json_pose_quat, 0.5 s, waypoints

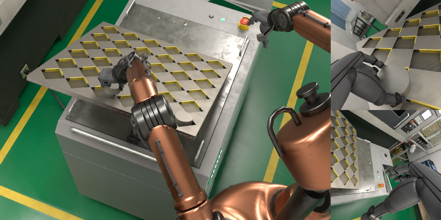R 554 -257 1434, 0 0 -100, 100 0 0, 81, tips 13 -10 103, 18 89 104, 3 89 105, -11 90 102. L 671 207 1244, 1 -1 -100, -71 -71 0, 38, tips 13 -4 105, 13 -74 106, 5 -36 55, -8 -34 50. Camera -197 406 2596, 45 -21 -87, -39 -92 2
{"right": {"position": [0.554, -0.257, 1.434], "rotation": [0.000, -0.707, -0.707, 0.001], "gripper": 0.081, "thumb": [0.013, -0.010, 0.103], "index": [0.018, 0.089, 0.104], "middle": [0.003, 0.089, 0.105], "ring": [-0.011, 0.090, 0.102]}, "left": {"position": [0.671, 0.207, 1.244], "rotation": [0.004, 0.924, -0.382, 0.007], "gripper": 0.038, "thumb": [0.013, -0.004, 0.105], "index": [0.013, -0.074, 0.106], "middle": [0.005, -0.036, 0.055], "ring": [-0.008, -0.034, 0.050]}}

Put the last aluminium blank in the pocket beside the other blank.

{"right": {"position": [0.553, -0.257, 1.434]}, "left": {"position": [0.591, 0.126, 1.247], "gripper": 0.024, "thumb": [0.014, -0.033, 0.101], "index": [0.015, -0.044, 0.101], "middle": [0.005, -0.037, 0.054], "ring": [-0.008, -0.034, 0.048]}}
